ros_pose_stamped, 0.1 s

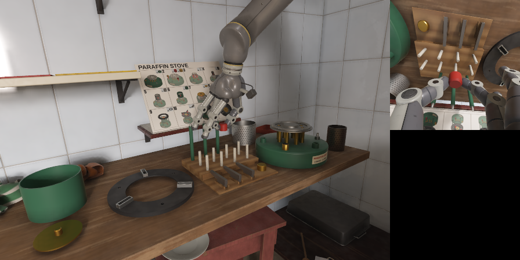R 625 299 182, 26 12 -96, -42 91 0, 20, tips 0 -23 175, 30 95 176, 0 20 177, -30 94 176. Base. Camera -77 487 355, 96 -12 -25, -14 -99 -6
pose: {position: {x: 0.6254, y: 0.2986, z: 0.1820}, orientation: {x: -0.212, y: 0.967, z: 0.030, w: 0.140}}
gripper: {position: 0.0200}
thumb: {thumb_x: 0.0000, thumb_y: -0.0229, thumb_z: 0.1750}
index: {index_x: 0.0303, index_y: 0.0949, index_z: 0.1759}
middle: {middle_x: 0.0000, middle_y: 0.0204, middle_z: 0.1773}
ring: {ring_x: -0.0303, ring_y: 0.0943, ring_z: 0.1763}
base: {forward: 0.0000, left: 0.0000, turn_left: 0.000}

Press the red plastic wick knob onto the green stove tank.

pose: {position: {x: 0.6275, y: 0.2488, z: 0.1859}, orientation: {x: -0.256, y: 0.956, z: 0.036, w: 0.135}}
gripper: {position: 0.0054}
thumb: {thumb_x: 0.0000, thumb_y: -0.0067, thumb_z: 0.1690}
index: {index_x: 0.0303, index_y: 0.0945, index_z: 0.1761}
middle: {middle_x: 0.0000, middle_y: -0.0049, middle_z: 0.1669}
